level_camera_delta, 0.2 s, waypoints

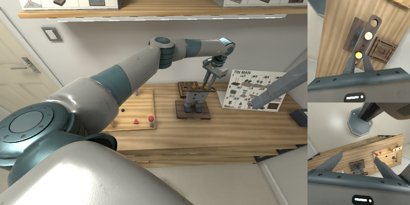R 295 222 144, -18 98 9, -92 -20 35, 128. L 340 547 574, 0 100 0, -52 0 85, 26. Base. Head 36 51. Camera 1582, 0 78 63, 100 0 0

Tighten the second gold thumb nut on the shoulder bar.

R500500500500500500500 L500500500500454500511 B500500500
